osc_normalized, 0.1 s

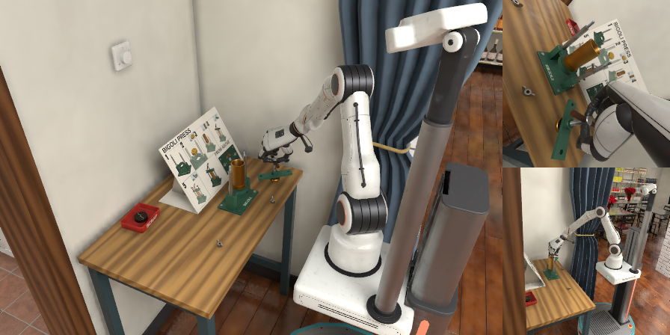R 496 -432 960, 14 -33 -93, 91 41 0, 3, tips 25 49 154, 26 85 157, 9 61 97, -14 57 86, -30 57 78. Base. Camera -30 911 1889, 36 -75 -55, -90 -43 0

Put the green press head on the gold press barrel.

[0.000, 0.000, 0.003, 0.000, 0.000, 0.000, 1.00, 0.000, 0.000, 0.000, 0.000, 0.000, 0.000, 0.000, 0.000, 0.000, 0.000, 0.000, 0.000, 0.000, 0.000, 0.000, 0.000, 0.000, 0.000]
